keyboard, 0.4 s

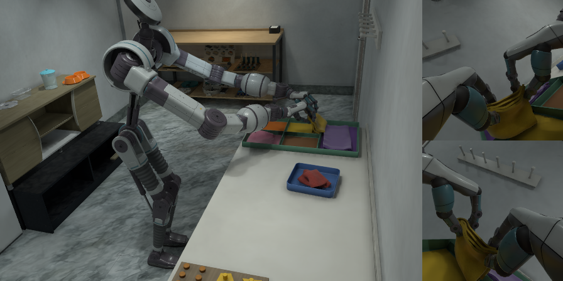R 503 918 2006, 70 71 10, 70 -70 9, 5, tips 22 36 153, 30 62 155, 5 61 155. L 529 914 2095, 49 71 -51, -49 71 51, 6, tips 22 -42 154, 30 -69 155, 6 -68 156. Base. Camera 1024, -3 45 89, 100 7 0

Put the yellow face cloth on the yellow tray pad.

R> a19 f13 w8 x5 L> a19 f14 w8 x6
